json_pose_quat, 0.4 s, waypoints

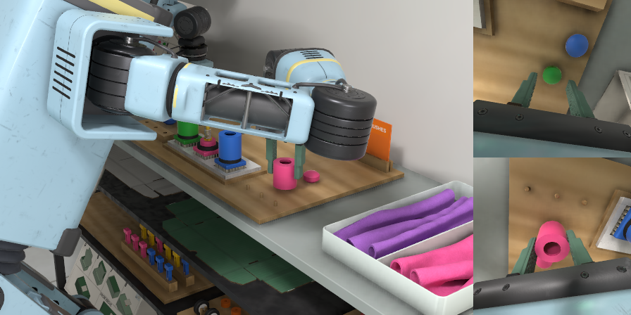R 428 -207 54, 0 0 -100, -44 90 0, 47. L 488 234 57, 1 0 -100, 1 100 0, 49. Base. Camera -385 -1217 612, 52 76 -38, 82 -57 0
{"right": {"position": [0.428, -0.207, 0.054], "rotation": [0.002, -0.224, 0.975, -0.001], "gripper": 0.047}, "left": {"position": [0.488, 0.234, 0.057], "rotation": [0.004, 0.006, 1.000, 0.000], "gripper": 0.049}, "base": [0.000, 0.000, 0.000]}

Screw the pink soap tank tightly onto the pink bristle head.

{"right": {"position": [0.420, -0.165, 0.124], "rotation": [0.002, -0.317, 0.948, -0.004], "gripper": 0.036}, "left": {"position": [0.488, 0.234, 0.056]}}
